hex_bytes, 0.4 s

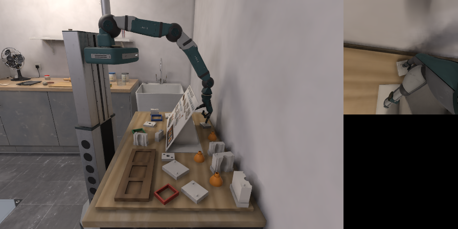R 209 449 1162, -50 79 35, 64 61 -47, 73, tips 15 -12 123, 15 108 123, 6 44 74. Base. Camera 528, 1 36 93, 100 -2 0

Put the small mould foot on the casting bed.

9DF6BE8F47FA74F71842F8008008008067F2803800800800800800800
